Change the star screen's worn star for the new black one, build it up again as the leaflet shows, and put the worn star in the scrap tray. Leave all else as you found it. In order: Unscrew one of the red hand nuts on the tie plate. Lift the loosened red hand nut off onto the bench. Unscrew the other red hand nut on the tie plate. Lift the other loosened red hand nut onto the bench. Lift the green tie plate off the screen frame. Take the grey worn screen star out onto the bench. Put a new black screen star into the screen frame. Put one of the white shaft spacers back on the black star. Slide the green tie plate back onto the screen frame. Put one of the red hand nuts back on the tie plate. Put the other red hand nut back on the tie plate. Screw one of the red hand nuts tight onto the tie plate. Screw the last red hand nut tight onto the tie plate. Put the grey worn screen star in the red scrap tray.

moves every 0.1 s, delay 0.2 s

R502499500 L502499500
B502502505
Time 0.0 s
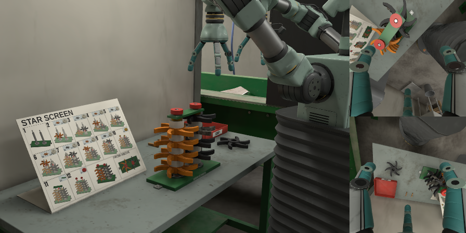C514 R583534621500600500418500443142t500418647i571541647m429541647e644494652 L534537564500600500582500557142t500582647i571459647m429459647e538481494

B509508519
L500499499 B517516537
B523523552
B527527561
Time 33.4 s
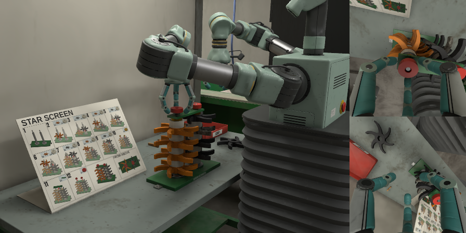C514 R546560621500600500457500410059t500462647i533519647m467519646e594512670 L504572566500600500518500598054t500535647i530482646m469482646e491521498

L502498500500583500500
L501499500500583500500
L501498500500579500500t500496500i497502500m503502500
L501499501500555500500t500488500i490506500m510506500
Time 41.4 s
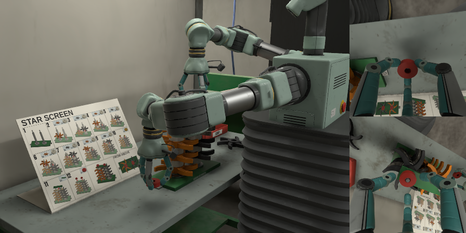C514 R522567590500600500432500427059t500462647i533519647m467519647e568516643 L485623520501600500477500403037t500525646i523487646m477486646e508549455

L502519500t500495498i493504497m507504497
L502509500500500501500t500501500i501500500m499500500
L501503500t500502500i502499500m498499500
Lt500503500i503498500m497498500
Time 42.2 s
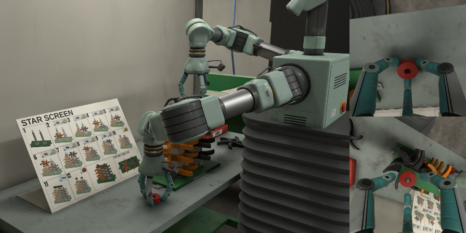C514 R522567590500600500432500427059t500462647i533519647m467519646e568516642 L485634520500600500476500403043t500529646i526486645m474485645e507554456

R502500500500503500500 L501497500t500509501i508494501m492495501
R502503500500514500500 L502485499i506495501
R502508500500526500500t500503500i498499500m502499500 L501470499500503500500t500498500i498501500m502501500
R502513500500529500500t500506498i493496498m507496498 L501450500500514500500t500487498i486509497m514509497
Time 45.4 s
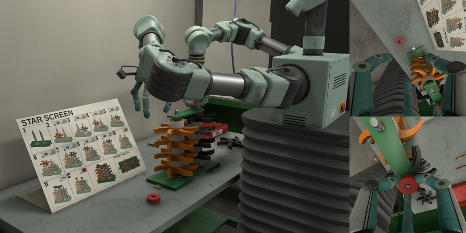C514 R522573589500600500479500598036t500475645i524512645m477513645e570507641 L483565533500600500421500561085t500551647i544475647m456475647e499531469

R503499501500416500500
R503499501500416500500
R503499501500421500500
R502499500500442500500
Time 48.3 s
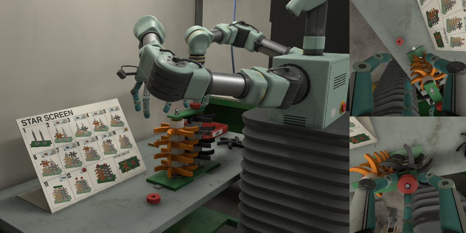C514 R522573590500600500600500506053t500466646i530517647m470517647e569511642 L483565533500600500421500561085t500551647i544475647m456475647e499531469

R501499500501584500500
R502499500500583500500
R502499500500583499500e495513500
R502499500500578500500t500504500i496498500m504498500
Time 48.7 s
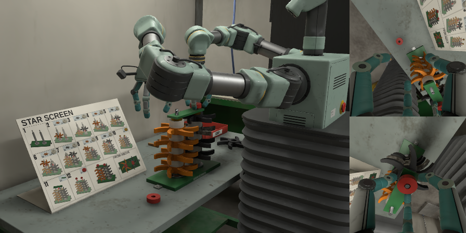C514 R522573590500600500558500418053t500466646i530517647m470517647e568514643 L483565533500600500421500561085t500551647i544475647m456475647e499531469

R502499501500555500500t500511500i489494500m511494500
R502499500500524500500t500511500
R502498500500484500500t500505498i492496497m508496497
R502498500500452500500t500512495i485491492m516490492
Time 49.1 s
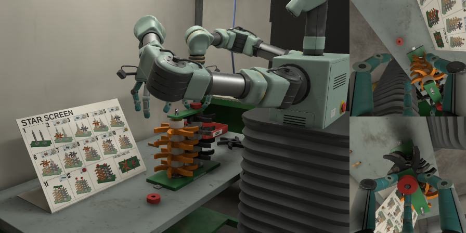C514 R522573590500600500490500400046t500470646i527515647m473515647e568517643 L483565533500600500421500561085t500551647i544475647m456475647e499531469

R502499500500431500500t500520491i476486486m526485485
R502498500500421500500t500521491i476485486m527485485
R502497500500418500500t500518492i479488488m523486487
R501497500499417500500t500520491i477486487m525485486
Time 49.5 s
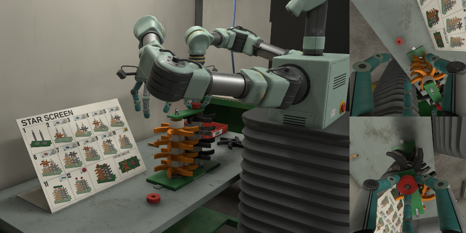C514 R522573590501600500532500405036t500473646i521513646m477514646e568514643 L483565533500600500421500561085t500551647i544475647m456475647e499531469

R502497500499417500500
R502498499499417500500e500496497
R502498499500417501500i477487487
R502497499500416501500
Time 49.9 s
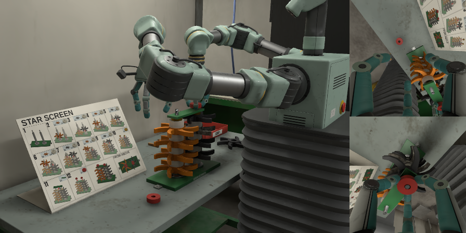C514 R522573590501600500594499465036t500473646i521512646m477513646e569511642 L483565533500600500421500561085t500551647i544475647m456475647e499531469

R503497499500416500500
R503497499500416500500
R503497499500417500500
R503497499499417500500
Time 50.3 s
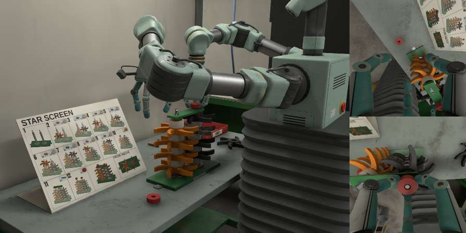C514 R521573590500600500586500552036t500473646i522512646m477514646e570509641 L483565533500600500421500561085t500551647i544475647m456475647e499531469

R503497499499416500500m524483486
R503497500500416500500
R504497500500416500500
R504497500500417500500
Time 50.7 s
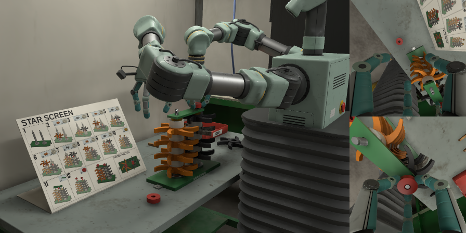C514 R521573590500600500524500597036t500473646i522512646m477514646e570508641 L483565533500600500421500561085t500551647i544475647m456475647e499531469

R504498500500417500500
R503498500500417500500
R503498500500417500500
R503498501500421500500
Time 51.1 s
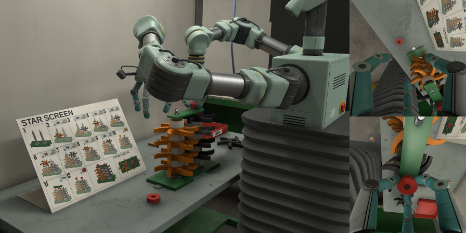C514 R521573589500600500430500572036t500473646i521513646m477513646e571506640 L483565533500600500421500561085t500551647i544475647m456475647e499531469

R503498501500441500500
hold
R503498501500485500500
hold
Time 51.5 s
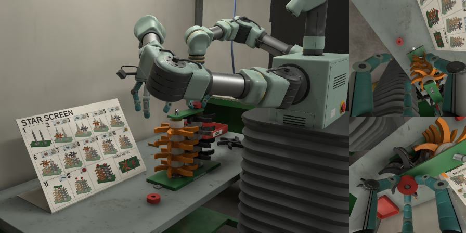C514 R522573589500600500400500508036t500474646i521513646m477513646e571505640 L483565533500600500421500561085t500551647i544475647m456475647e499531469

hold
hold
R502498501500504500500t500515494i483489491m519486490
R502498502500511500500t500505498i494496497m507495497
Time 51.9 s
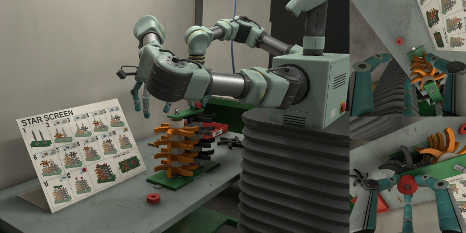C514 R522573589500600500400500494036t500474646i521513646m477513646e571505640 L483565533500600500421500561085t500551647i544475647m456475647e499531469

R502498502500532500500t500499500i501500500m499500500e497505500
R502498501500554500500t500498500i501502500m498501500
R502498501500571500500t500497500i501502500m497501500
R502499501500579500500t500496500i502503500m496501500
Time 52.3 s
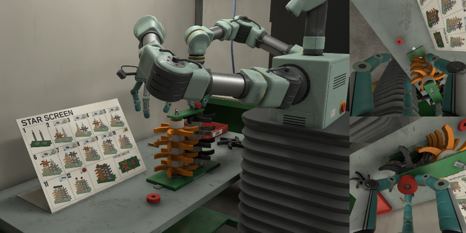C514 R522573589500600500400500504039t500472646i523513646m477515646e571505640 L483565533500600500421500561085t500551647i544475647m456475647e499531469

R501499501500582500500t500495500i505504500m495502500
R501499500500583500500i505504500
R502498500500583500500t500497500i504502500
R502498500500583500500e496507500
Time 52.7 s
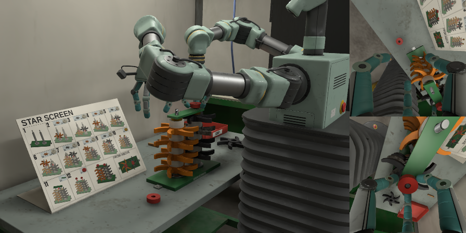C514 R522573590500600500433500574047t500468646i526516646m472516647e571506640 L483565533500600500421500561085t500551647i544475647m456475647e499531469

R502499500500583500500
R502499500500584500500
R502499500500584500500
R502499500500584500500
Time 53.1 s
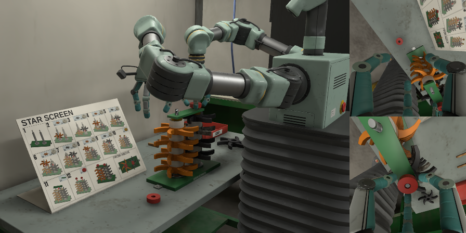C514 R521572590500600500527500596054t500465646i530518646m470518647e570508641 L483565533500600500421500561085t500551647i544475647m456475647e499531469

R502499500500583500500
R502499500500583500500
R502499500500583500500
R502499501500583499500e496511501
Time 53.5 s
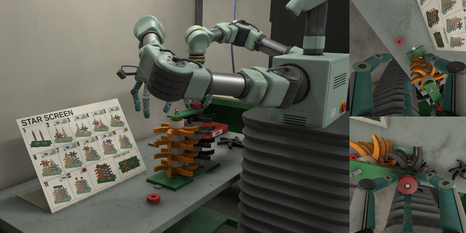C514 R522573590500600500592500539054t500465646i530518646m470518647e570510642 L483565533500600500421500561085t500551647i544475647m456475647e499531469

R501499501500583500500
R501499500500583500500
R501498500501583500500
R502498500500584500500
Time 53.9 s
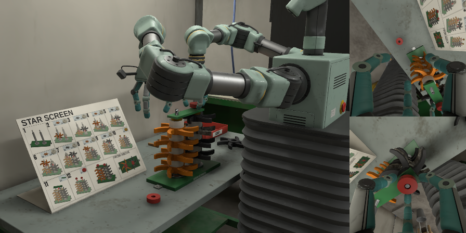C514 R522573590500600500588500452054t500465646i530518646m470518647e569513642 L483565533500600500421500561085t500551647i544475647m456475647e499531469

R502499500500584500500
R502499500500579500500t500503500i497498500m504498500
R502499500500555500500t500511500i490494500m510494500
R502499500500524500500i490494500m510494500
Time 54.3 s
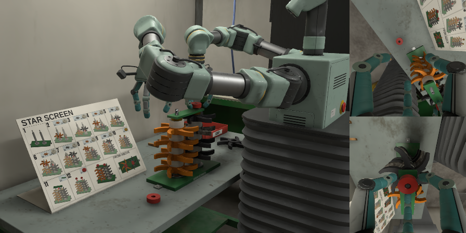C514 R522573590500600500517500401054t500465646i530518646m470518647e568515643 L483565533500600500421500561085t500551647i544475647m456475647e499531469

R502499500500484500500t500501500i498499499m503498499
R502499500500452500500t500506497i489494495m511493495
R502499501500431500500t500515493i480488489m521489489e500495497
R502499500500421500500t500518493i477486488m525487487
